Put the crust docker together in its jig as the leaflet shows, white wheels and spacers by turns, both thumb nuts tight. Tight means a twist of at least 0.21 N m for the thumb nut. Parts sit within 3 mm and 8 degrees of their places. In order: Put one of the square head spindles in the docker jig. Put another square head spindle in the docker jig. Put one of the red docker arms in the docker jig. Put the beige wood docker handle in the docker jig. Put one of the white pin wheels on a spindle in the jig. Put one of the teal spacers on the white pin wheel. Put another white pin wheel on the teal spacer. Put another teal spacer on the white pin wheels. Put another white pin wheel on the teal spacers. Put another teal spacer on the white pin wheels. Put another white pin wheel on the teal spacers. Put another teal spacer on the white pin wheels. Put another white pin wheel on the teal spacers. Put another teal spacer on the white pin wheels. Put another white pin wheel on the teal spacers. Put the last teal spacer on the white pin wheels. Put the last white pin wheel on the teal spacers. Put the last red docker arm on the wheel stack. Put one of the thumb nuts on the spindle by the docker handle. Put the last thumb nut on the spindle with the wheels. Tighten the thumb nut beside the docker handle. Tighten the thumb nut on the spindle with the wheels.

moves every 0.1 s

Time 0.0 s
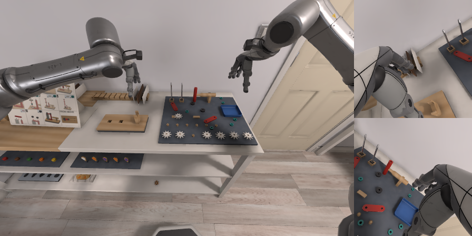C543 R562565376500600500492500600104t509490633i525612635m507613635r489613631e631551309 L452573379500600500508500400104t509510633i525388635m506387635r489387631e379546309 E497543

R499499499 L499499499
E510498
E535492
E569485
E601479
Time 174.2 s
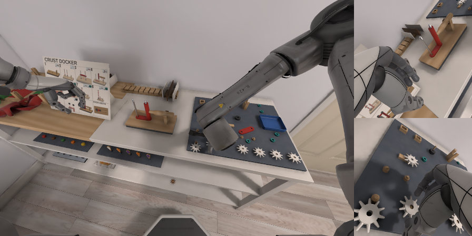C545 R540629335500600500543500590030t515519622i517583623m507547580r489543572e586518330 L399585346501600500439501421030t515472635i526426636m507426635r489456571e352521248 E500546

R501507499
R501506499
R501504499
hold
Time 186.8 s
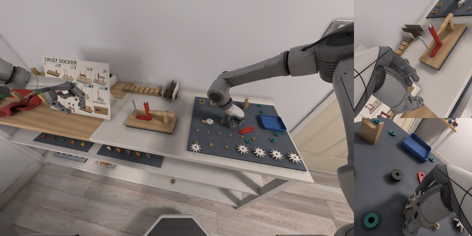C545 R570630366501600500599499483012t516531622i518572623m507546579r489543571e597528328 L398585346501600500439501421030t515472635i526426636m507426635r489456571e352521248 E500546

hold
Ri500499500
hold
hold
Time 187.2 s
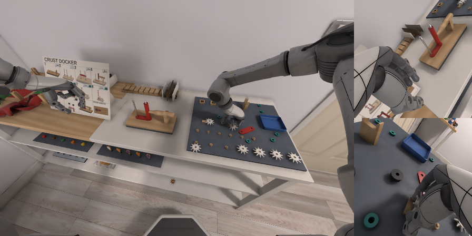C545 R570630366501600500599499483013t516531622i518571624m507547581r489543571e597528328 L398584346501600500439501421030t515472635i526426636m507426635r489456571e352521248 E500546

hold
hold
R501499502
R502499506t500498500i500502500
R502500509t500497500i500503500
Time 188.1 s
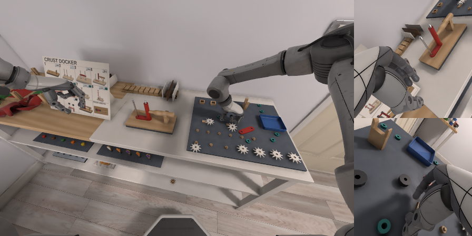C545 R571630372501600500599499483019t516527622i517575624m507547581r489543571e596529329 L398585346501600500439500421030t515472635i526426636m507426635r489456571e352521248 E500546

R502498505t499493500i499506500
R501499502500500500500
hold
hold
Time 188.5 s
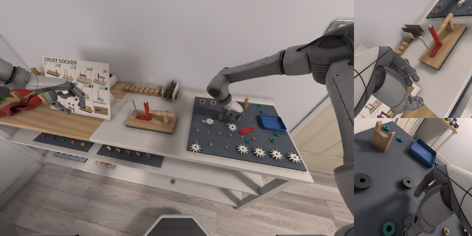C545 R571630374501600500598499483029t515520622i516581624m507547581r489543571e595530329 L398584346501600500439501421030t515472635i526426636m507426635r489456571e352521248 E500546

hold
R501495499
R501490499
R500483499
R498478497
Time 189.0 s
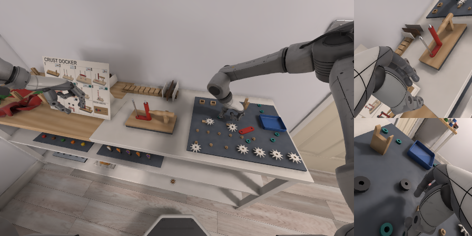C545 R571626373501600500599499483029t515520622i516581624m507547581r489543571e596527329 L398585346501600500439500421030t515472635i526426636m507426635r489456571e352521248 E500546

R490477489500498501500
R480480481500497501500
R471488473500495500500
R465495469499494500500
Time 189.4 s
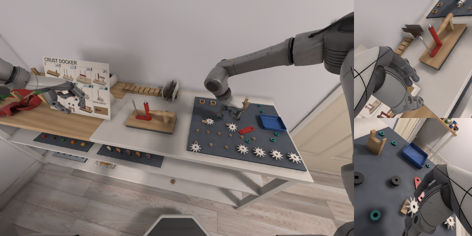C545 R563618367500600501599500487029t515520622i516581624m507547581r489543571e595521327 L398584346501600500439500421030t515472635i526426636m507426635r489456571e352521248 E500546

R462499468499494500500e478495507
R461500468499494500500
R461500467500494500500
R461500466500494500500
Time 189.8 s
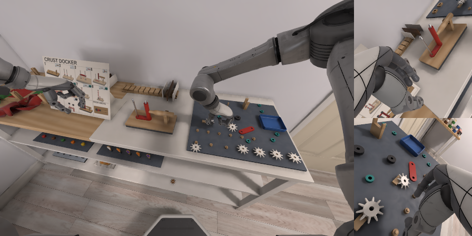C545 R547618353501600501600499496029t515520622i516581624m507547581r489543571e586519330 L399584346501600500439500421030t515472635i526426636m507426635r489456571e352521248 E500546

R461500466499494500500
R461500467499494501500
R462500468499493501500
R465502469499494500500e464501506
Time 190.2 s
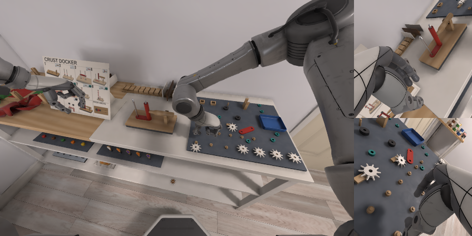C545 R531618339500600500600500506029t515520622i516581624m507547581r489543571e573519333 L399584346501600500439500421030t515472635i526426636m507426635r489456571e352521248 E500546

R472509475499495500500
R480516482
R489519490500498501500
R497519495
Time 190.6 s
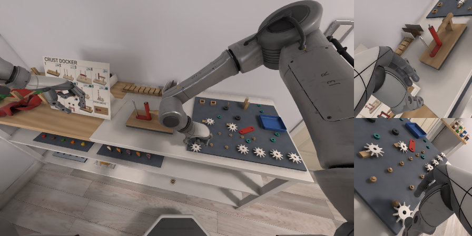C545 R522624332501600500599499511029t515520622i516581624m507547581r489543571e562523335 L399584346501600500439500421030t515472635i526426636m507426635r489456571e353520248 E500546

R501515498
R501509499
R501504499
hold
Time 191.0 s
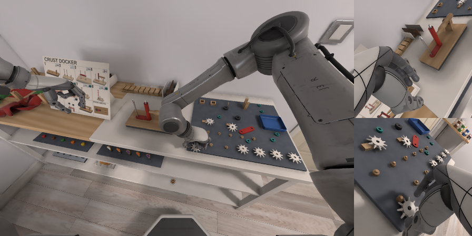C545 R522629331501600500599499511029t515520622i516581624m507547581r489543571e560527336 L399584346501600500439500421030t515472635i526426636m507426635r489456571e352521248 E500546

hold
hold
R501500499
R501501499
R501503500
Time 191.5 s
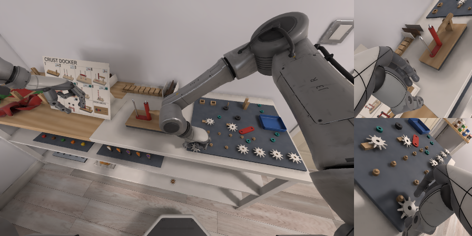C545 R522629331500600500599500511029t515520622i516581624m507547581r489543571e560527336 L399584346501600500439501421030t515472635i526426636m507426635r489456571e353521248 E500546

R501504500
R502505500
R502505499
R501505499
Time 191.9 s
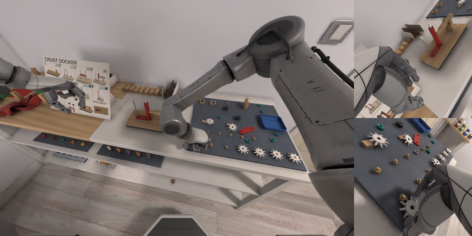C545 R522632332500600500599500511029t515520622i516581624m507547581r489543571e560529336 L399584346501600500439500421030t515472635i526426636m507426635r489456571e352521248 E500546

R501504500
R501503500
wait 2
Rt500502500i500499500
Rt501506500i501496500
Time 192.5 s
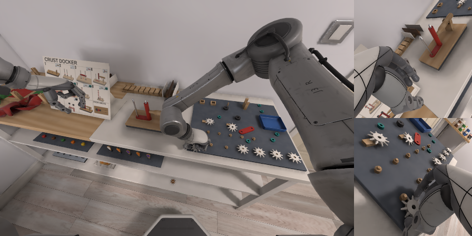C545 R522632332501600500599499511028t515520622i517581623m507547581r489543571e560530337 L399584346501600500439501421030t515472635i526426636m507426635r489456571e353520248 E500546

hold
Ri501496500
Rt501504500i500496500
R501501499i500496501
Rt501504500i500496501
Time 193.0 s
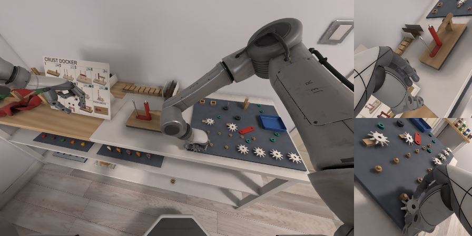C545 R522632332501600500599499511021t515525622i517576623m507547581r489543571e560530337 L399584346501600500439501421030t515472635i526426636m507426635r489456571e353520248 E500546

Rt501505500i501496501
Ri501495500
Rt501505500
Rt501505500i501495500
hold
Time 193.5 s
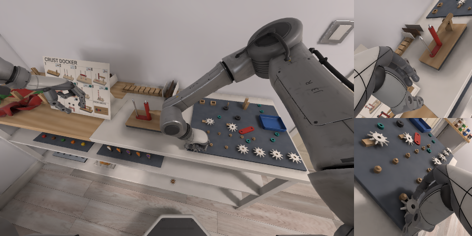C545 R522632332501600500599499511019t516526623i518574624m507547581r489543571e560530337 L399584346501600500439501421030t515472635i526426636m507426635r489456571e353520248 E500546

Rt501505500i501495500
Rt501506500i500494500
hold
Ri501494499
Rt501507499i501493499
hold
R501502500
hold
R501501500i501493499
hold
R501501500t500502499i501493499
R501500500i501492499
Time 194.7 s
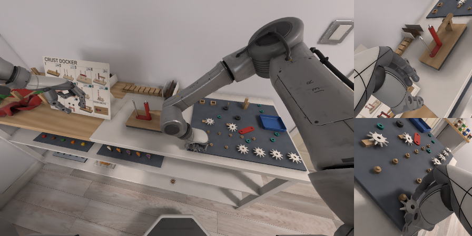C545 R522632332501600500599499511017t516527623i517572625m507547581r489543571e560529337 L399584346501600500439501421030t515472635i526426636m507426635r489456571e353520248 E500546

R500499500
Rt500502499i501492498
R500499500i501492498
R500498500i501491498
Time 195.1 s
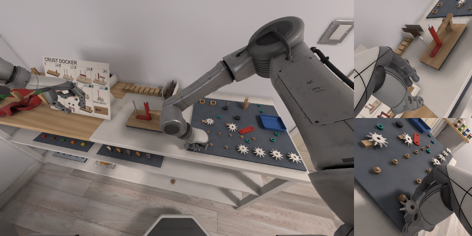C545 R522631332501600500599499511017t516526623i518570625m507547581r489543571e560529337 L399584346501600500439501421030t515472635i526426636m507426635r489456571e352520248 E500546

R500497500t500501499
R500496500i501491498
R500495499t500501500i501490498
R500494499t500501500
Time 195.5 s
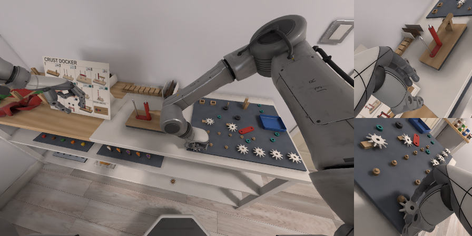C545 R522630332501600500599499511017t515524622i518568626m507547581r489543571e561528336 L399584346501600500439500421030t515472635i526426636m507426635r489456571e352520248 E500546

R500493499i502489498
R500494499i502489497
R500496499500500500500t501502499i502489497
Rt501506499i501493496m500500499
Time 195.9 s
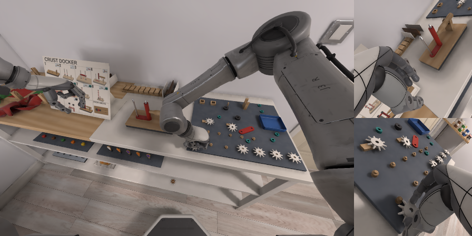C545 R522628332500600500599500511019t515520623i519563627m507547581r489543571e561527336 L399584346501600500439501421030t515472635i526426636m507426635r489456571e353521248 E500546

Rt501510498i501491495m500500497r500501498
Rt501513497i502488493m500500496r500500497
Rt501513497r500500497
Rt501513498m500500497r500500497
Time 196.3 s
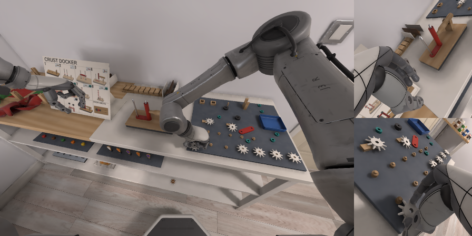C545 R522628332500600500599500511019t515520623i518563626m507547577r489543569e561527336 L399584346501600500439500421030t515472635i526426636m507426635r489456571e353521248 E500546

Rt501512498i502490495m500500497r500500497
Rt501512498m500500497r500500497
Rt501512498m500500497r500501497
Rt501511498m500500497r500501497
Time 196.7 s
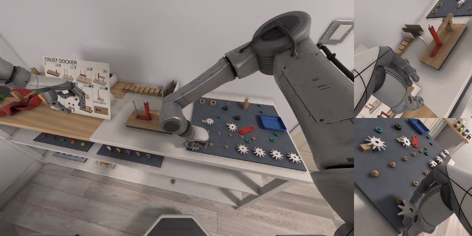C545 R522628332500600500599500511019t515520623i519563626m507547573r489544565e561527336 L399584346501600500439501421030t515472635i526426636m507426635r489456571e353521248 E500546

hold
Rt501512497i502489494m500500497r500501497
hold
Rt501512497m500501497r500501498
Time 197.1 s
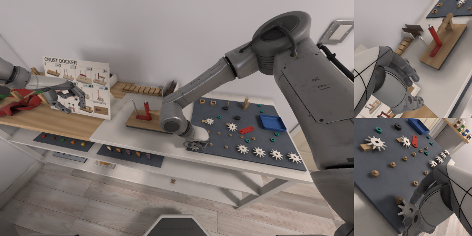C545 R522628332500600500599500511019t515520623i519563626m507547570r489545561e561527336 L399584346501600500439501421030t515472635i526426636m507426635r489456571e353521248 E500546

Rt501512497r500501499
Rt501512497
Rt501512498
Rt501513498i502488494
hold
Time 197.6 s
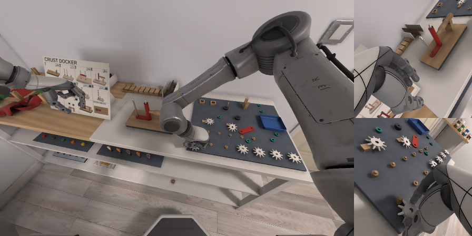C545 R522628332500600500599500511020t515520623i519563626m507548568r489546560e561527336 L399584346501600500439501421030t515472635i526426636m507426635r489456571e353521248 E500546

hold
hold
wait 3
R500497500
R500493500
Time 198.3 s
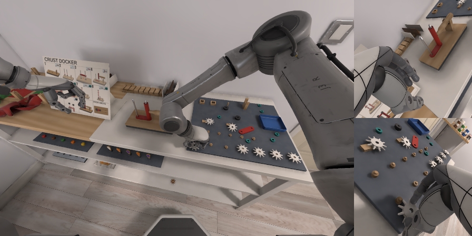C545 R522628332500600500599500511019t515520623i518563626m507548568r489546560e561526336 L399584346501600500439500421030t515472635i526426636m507426635r489456571e352521248 E500546

R499488500
R497484501
R496478502
R495473502
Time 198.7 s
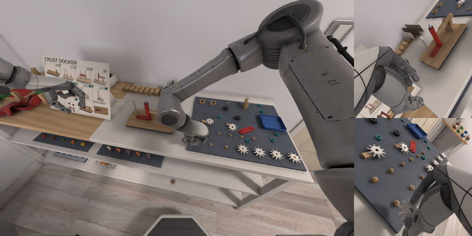C545 R520620333500600500599500511019t515520623i518563626m507548568r489546560e562522335 L399584346501600500439500421030t515472635i526426636m507426635r489456571e353521248 E500546

R494468503
R492464505
R488460508e496476491
R483458511
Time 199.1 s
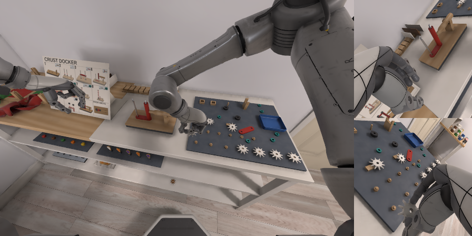C545 R516605336500600500599500511019t515520623i518563626m507548568r489546560e562513332 L399584346501600500439500421030t515472635i526426636m507426635r489456571e352520248 E500546

R477460513
R473465515500499500500
R474475515501493500500
R478484514501487501500
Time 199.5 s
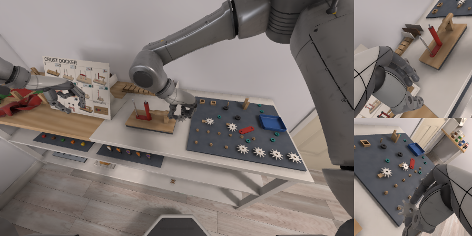C545 R505592342501600500599499517019t515520623i518563626m507548568r489546560e556506329 L399584346501600500439500421030t515472635i526426636m507426635r489456571e353520248 E500546

R481489512502484501500
R481491512502483501500
R477493514502483501500
R474495516502483501500
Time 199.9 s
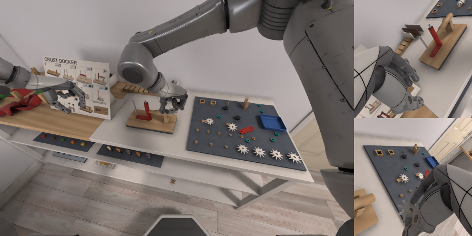C545 R495588348499600501592500540019t515520623i518563626m507548568r489546560e550504327 L399584346500600500439500421030t515472635i526426636m507426635r489456571e353520248 E500546

R472497518502483501500
R470498519502483502500
R468499519502482502500
R468499520502482502500
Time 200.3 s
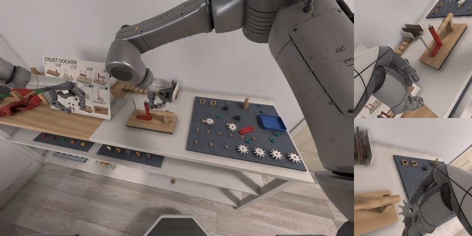C545 R482588356498600502579500562019t515520623i518563626m507548568r489546560e543506327 L399584346500600500439500421030t515472635i526426636m507426635r489456571e353520248 E500546

R467500520502483501500
R467500520502483501500
R468499520502483502500
R468499520502483502500
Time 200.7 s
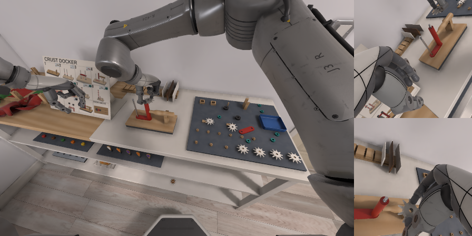C545 R468588365496600503561500579019t515520623i518563626m507548568r489546560e536509326 L399584346500600500439500421030t515472635i526426636m507426635r489456571e353520248 E500546

R469499520502483502500
R469499520502483502500
R471499519503484502500
R474500516502485502500
